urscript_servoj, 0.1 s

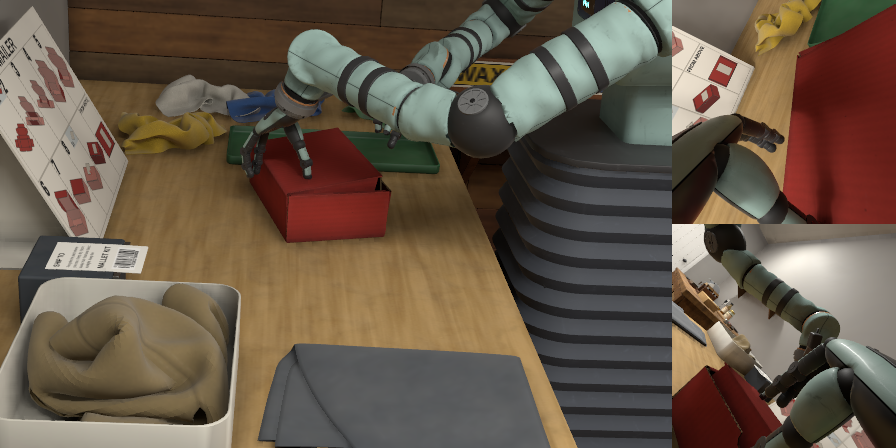R joints 15 54 -50 122 -6 -4 51, 367 -72 130, 39 58 -72, 40 59 70, 41, tips 9 -8 103, 19 45 106, 4 46 106. L joints 53 18 -45 74 -163 84 173, 533 13 82, -17 8 -98, -81 55 18, 81, tips 13 8 102, 18 -89 104, 3 -90 105. Torso joints 310. Base. Camera 569 1490 645, -8 -91 -40, -100 5 7
servoj([0.2654, 0.9492, -0.8702, 2.1314, -0.1055, -0.0778, 0.8837]) # right
rq_move(126) # right
set_thumb([0.009, -0.008, 0.103]) # right
set_index([0.019, 0.045, 0.106]) # right
set_middle([0.004, 0.046, 0.106]) # right
servoj([0.9335, 0.3107, -0.7926, 1.2905, -2.8457, 1.4666, 3.0176]) # left
rq_move(0) # left
set_thumb([0.013, 0.008, 0.102]) # left
set_index([0.018, -0.089, 0.104]) # left
set_middle([0.003, -0.090, 0.105]) # left
set_torso([0.310])
set_base([0.000, 0.000, 0.0000])

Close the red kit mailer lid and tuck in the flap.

servoj([0.3768, 0.9879, -0.9472, 2.1358, -0.0306, -0.1651, 0.9325]) # right
rq_move(164) # right
set_thumb([0.013, 0.000, 0.104]) # right
set_index([0.017, 0.041, 0.105]) # right
set_middle([0.004, 0.042, 0.105]) # right
servoj([0.9245, 0.3117, -0.7908, 1.2940, -2.8489, 1.4544, 3.0188]) # left
set_thumb([0.012, 0.006, 0.103]) # left
set_middle([0.003, -0.089, 0.105]) # left
set_base([0.000, 0.000, -0.0001])
